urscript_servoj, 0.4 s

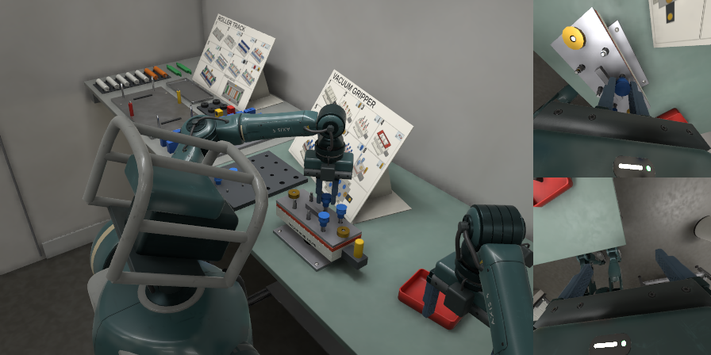R joints 125 58 -88 104 -63 115 -128, 376 -282 200, 0 0 -100, 0 -100 0, 110. L joints 114 35 -97 79 -72 100 -89, 517 194 123, 0 0 -100, 72 -70 0, 23. Torso joints 254. Base. Camera -160 -534 821, 48 69 -54, 82 -57 -1
servoj([2.1772, 1.0197, -1.5378, 1.8161, -1.0958, 2.0093, -2.2318]) # right
rq_move(0) # right
servoj([1.9857, 0.6044, -1.6980, 1.3854, -1.2582, 1.7387, -1.5552]) # left
rq_move(201) # left
set_torso([0.254])
set_base([0.000, 0.000, 0.0000])

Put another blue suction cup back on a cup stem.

servoj([2.1770, 1.0204, -1.5380, 1.8172, -1.0961, 2.0086, -2.2317]) # right
servoj([1.9916, 0.6010, -1.6948, 1.3771, -1.2545, 1.7474, -1.5580]) # left
rq_move(158) # left
